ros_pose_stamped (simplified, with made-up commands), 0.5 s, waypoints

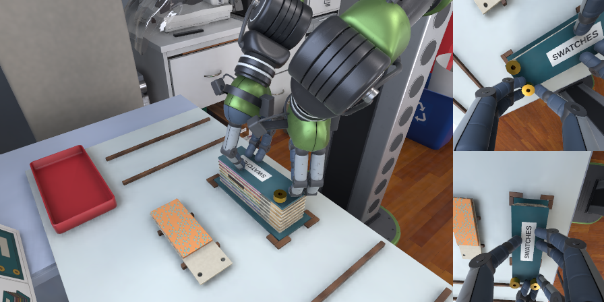R 462 116 95, 0 0 -100, -98 -18 0, 20, tips 0 -19 146, 12 18 147, -12 19 147. L 439 220 96, 0 -1 -100, -57 -82 1, 13, tips 0 17 146, 12 -13 147, -12 -13 147. Base. Camera 749 465 446, -46 -66 -60, -81 59 -3
right_pose: {position: {x: 0.4616, y: 0.1164, z: 0.0949}, orientation: {x: -0.768, y: 0.640, z: -0.001, w: 0.000}}
right_gripper: {position: 0.0205}
right_thumb: {thumb_x: 0.0000, thumb_y: -0.0191, thumb_z: 0.1456}
right_index: {index_x: 0.0115, index_y: 0.0182, index_z: 0.1467}
right_middle: {middle_x: -0.0115, middle_y: 0.0187, middle_z: 0.1466}
left_pose: {position: {x: 0.4386, y: 0.2200, z: 0.0962}, orientation: {x: 0.954, y: -0.299, z: -0.001, w: 0.003}}
left_gripper: {position: 0.0130}
left_thumb: {thumb_x: 0.0000, thumb_y: 0.0174, thumb_z: 0.1456}
left_index: {index_x: 0.0115, index_y: -0.0127, index_z: 0.1466}
left_middle: {middle_x: -0.0115, middle_y: -0.0126, middle_z: 0.1472}
base: {forward: 0.0000, left: 0.0000, turn_left: 0.000}

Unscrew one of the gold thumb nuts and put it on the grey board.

right_pose: {position: {x: 0.4606, y: 0.1152, z: 0.0915}, orientation: {x: -0.769, y: 0.640, z: 0.000, w: 0.000}}
right_gripper: {position: 0.0214}
right_thumb: {thumb_x: 0.0000, thumb_y: -0.0192, thumb_z: 0.1461}
right_index: {index_x: 0.0115, index_y: 0.0198, index_z: 0.1467}
right_middle: {middle_x: -0.0115, middle_y: 0.0187, middle_z: 0.1476}
left_pose: {position: {x: 0.4393, y: 0.2201, z: 0.0958}, orientation: {x: 0.999, y: -0.036, z: -0.001, w: 0.004}}
left_gripper: {position: 0.0000}
left_thumb: {thumb_x: 0.0000, thumb_y: 0.0095, thumb_z: 0.1426}
left_index: {index_x: 0.0115, index_y: -0.0078, index_z: 0.1450}
left_middle: {middle_x: -0.0115, middle_y: -0.0058, middle_z: 0.1441}
base: {forward: 0.0000, left: -0.0001, turn_left: 0.000}
